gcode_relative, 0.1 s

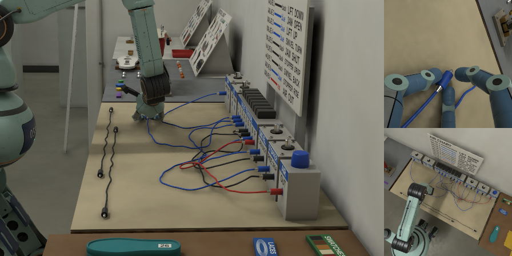R 392 292 799, -10 82 -56, 83 39 41, 21, tips 0 -18 146, 16 9 146, -16 10 147. Base. Camera 401 -1763 1344, 7 96 -28, 100 -6 2

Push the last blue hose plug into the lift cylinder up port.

G91 G1 X-0.2 Y0.1 Z-0.9 A0.0 B0.0 C0.0 S19.1
M100 (thumb) 0.0 2.6 -0.7
M100 (index) -2.9 -1.3 -1.7
M100 (middle) 3.0 -2.5 -1.1
